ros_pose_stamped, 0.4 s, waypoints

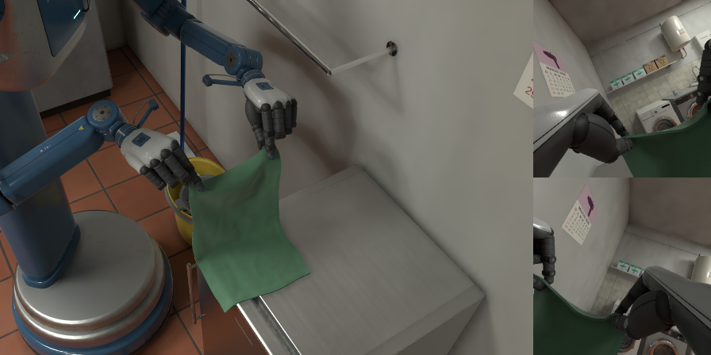R 537 -202 1129, 74 -23 -63, 48 -47 74, 0, tips 21 52 177, 24 72 178, 9 64 89, -14 61 79, -31 59 72. L 682 -53 1133, 32 -64 -70, -54 49 -69, 0, tips 23 -53 177, 24 -73 178, 9 -64 89, -15 -61 79, -31 -59 73. Camera 846 -1044 2176, -11 65 -75, 98 22 4
right_pose: {position: {x: 0.5369, y: -0.2021, z: 1.1287}, orientation: {x: 0.803, y: 0.416, z: 0.303, w: 0.302}}
right_gripper: {position: 0.0000}
right_thumb: {thumb_x: 0.0214, thumb_y: 0.0520, thumb_z: 0.1775}
right_index: {index_x: 0.0242, index_y: 0.0716, index_z: 0.1780}
right_middle: {middle_x: 0.0091, middle_y: 0.0641, middle_z: 0.0887}
right_ring: {ring_x: -0.0141, ring_y: 0.0611, ring_z: 0.0794}
right_little: {little_x: -0.0312, little_y: 0.0594, little_z: 0.0720}
left_pose: {position: {x: 0.6824, y: -0.0533, z: 1.1329}, orientation: {x: -0.328, y: 0.862, z: -0.385, w: 0.036}}
left_gripper: {position: 0.0000}
left_thumb: {thumb_x: 0.0230, thumb_y: -0.0525, thumb_z: 0.1768}
left_index: {index_x: 0.0236, index_y: -0.0729, index_z: 0.1783}
left_middle: {middle_x: 0.0089, middle_y: -0.0641, middle_z: 0.0887}
left_ring: {ring_x: -0.0146, ring_y: -0.0609, ring_z: 0.0794}
left_little: {little_x: -0.0311, little_y: -0.0591, little_z: 0.0725}

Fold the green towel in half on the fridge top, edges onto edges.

right_pose: {position: {x: 0.5088, y: -0.1743, z: 1.0798}, orientation: {x: 0.814, y: 0.427, z: 0.293, w: 0.264}}
right_thumb: {thumb_x: 0.0244, thumb_y: 0.0842, thumb_z: 0.1653}
right_index: {index_x: 0.0289, index_y: 0.0431, index_z: 0.1648}
right_middle: {middle_x: 0.0091, middle_y: 0.0636, middle_z: 0.0889}
right_ring: {ring_x: -0.0143, ring_y: 0.0615, ring_z: 0.0792}
right_little: {little_x: -0.0306, little_y: 0.0594, little_z: 0.0719}
left_pose: {position: {x: 0.6536, y: -0.0255, z: 1.0836}, orientation: {x: -0.330, y: 0.873, z: -0.358, w: 0.020}}
left_thumb: {thumb_x: 0.0244, thumb_y: -0.0821, thumb_z: 0.1654}
left_index: {index_x: 0.0295, index_y: -0.0429, index_z: 0.1644}
left_middle: {middle_x: 0.0090, middle_y: -0.0641, middle_z: 0.0886}
left_ring: {ring_x: -0.0143, ring_y: -0.0606, ring_z: 0.0794}
left_little: {little_x: -0.0304, little_y: -0.0590, little_z: 0.0726}
